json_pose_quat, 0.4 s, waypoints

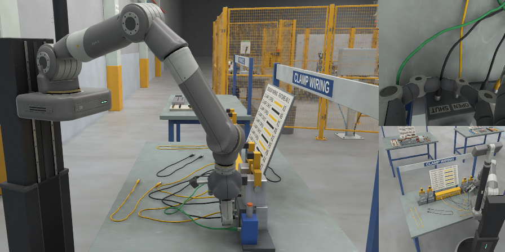R 656 1 899, -7 25 -97, -41 88 25, 0, tips 0 -15 158, 30 116 164, 0 7 160, -30 118 163. Base. Camera 933 -948 1409, -37 90 -22, 92 38 0
{"arm": {"position": [0.656, 0.001, 0.899], "rotation": [0.006, 0.211, -0.969, -0.130], "gripper": 0.000, "thumb": [0.000, -0.015, 0.158], "index": [0.030, 0.116, 0.164], "middle": [0.000, 0.007, 0.160], "ring": [-0.030, 0.118, 0.163]}, "base": [0.000, 0.000, 0.000]}

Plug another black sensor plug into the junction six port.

{"arm": {"position": [0.659, 0.005, 0.901], "rotation": [0.006, 0.203, -0.971, -0.130], "thumb": [0.000, -0.006, 0.153], "index": [0.030, 0.109, 0.169], "middle": [0.000, -0.007, 0.152], "ring": [-0.030, 0.111, 0.168]}}
